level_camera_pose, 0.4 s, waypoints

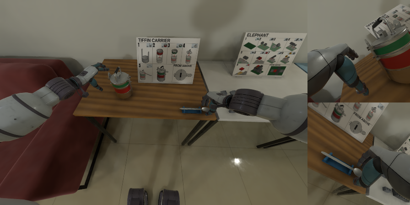R 319 526 338, 0 100 0, 4 0 100, 47, tips 22 24 153, 30 92 154, 6 91 154. L -340 466 536, 19 82 54, -26 57 -78, 119, tips 22 14 151, 29 -128 154, 5 -130 155. Base. Head 3 54. Camera 559, 0 81 59, 100 0 0
R580631335500600500504500600047t500500500i500500500m500500500 L415616384519582554474557422119t500500500i500500500m500500500 B500500500 E500500

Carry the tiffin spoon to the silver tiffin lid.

R580633335500600500504500600046t500502500i500499500 Li500498500
